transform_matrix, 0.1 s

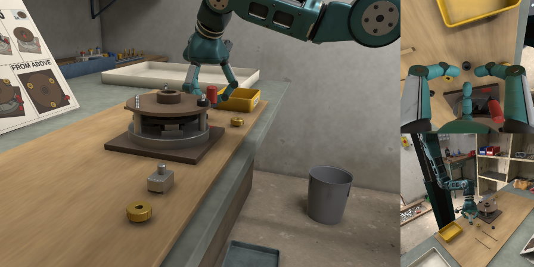R 465 95 48, 0 0 -100, -90 44 0, 30, tips 0 -24 136, 20 12 136, -20 11 136. Base. Camera 21 681 237, 58 -74 -34, -78 -62 2
matrix: -0.437 -0.899 0.002 0.465 -0.899 0.437 0.001 0.095 -0.001 -0.001 -1.000 0.048; gripper: 0.030; thumb: 0.000 -0.024 0.136; index: 0.020 0.012 0.136; middle: -0.020 0.011 0.136
base: 0.000 0.000 0.000

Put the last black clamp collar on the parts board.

matrix: -0.437 -0.899 0.000 0.463 -0.899 0.437 0.001 0.100 -0.001 0.001 -1.000 0.090; index: 0.021 0.012 0.136; middle: -0.020 0.012 0.136
